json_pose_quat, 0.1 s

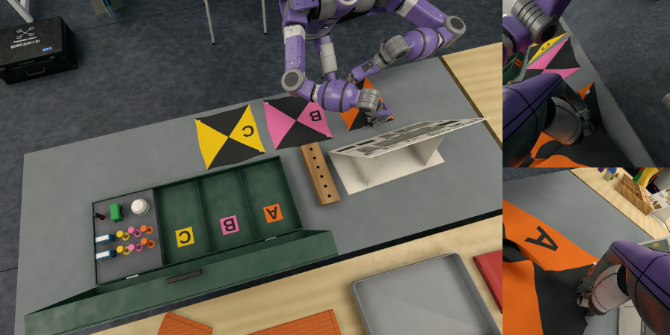R 564 14 15, 0 0 -100, -2 100 0, 0, tips 15 39 124, 21 50 126, 2 47 124, -13 47 122. L 374 7 15, 0 -1 -100, -2 100 -1, 0, tips 17 -46 121, 20 -60 125, 4 -58 125, -12 -56 121. Base. Camera 1046 -617 1022, -37 8 -93, 25 97 -2
{"right": {"position": [0.564, 0.014, 0.015], "rotation": [0.001, 0.009, -1.000, 0.000], "gripper": 0.000, "thumb": [0.015, 0.039, 0.124], "index": [0.021, 0.050, 0.126], "middle": [0.002, 0.047, 0.124], "ring": [-0.013, 0.047, 0.122]}, "left": {"position": [0.374, 0.007, 0.015], "rotation": [0.001, -0.008, 1.000, -0.007], "gripper": 0.000, "thumb": [0.017, -0.046, 0.121], "index": [0.020, -0.060, 0.125], "middle": [0.004, -0.058, 0.125], "ring": [-0.012, -0.056, 0.121]}, "base": [0.000, 0.000, 0.000]}

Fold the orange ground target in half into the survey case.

{"right": {"position": [0.564, 0.014, 0.014], "thumb": [0.019, 0.072, 0.107], "index": [0.018, 0.027, 0.113], "middle": [0.005, 0.038, 0.119], "ring": [-0.013, 0.046, 0.122]}, "left": {"thumb": [0.019, -0.069, 0.108], "index": [0.020, -0.043, 0.118], "middle": [0.005, -0.050, 0.121], "ring": [-0.012, -0.055, 0.121]}}
